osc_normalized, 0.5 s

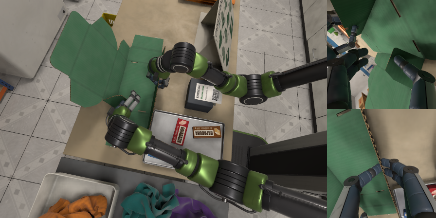R 668 -154 56, 5 -1 -100, -99 12 -5, 0, tips 0 -6 144, 12 6 146, -12 10 146. L 761 -37 79, 5 -85 -53, 65 43 -63, 53, tips 0 35 146, 12 -35 146, -12 -35 147. Base. Camera 590 201 727, 3 -34 -94, -97 -24 5

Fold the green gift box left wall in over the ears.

[0.000, 0.000, 0.000, 0.000, 0.000, 0.000, 1.00, 0.000, 0.000, 0.000, 0.000, 0.000, 0.000, 0.000, 0.000, 0.000, 0.074, -0.130, -0.023, 0.000, 0.003, -0.061, 0.18, 0.000, 0.000, 0.000, 0.000, 0.000, 0.000, 0.000, 0.000, 0.000, 0.000, 0.000, 0.000]
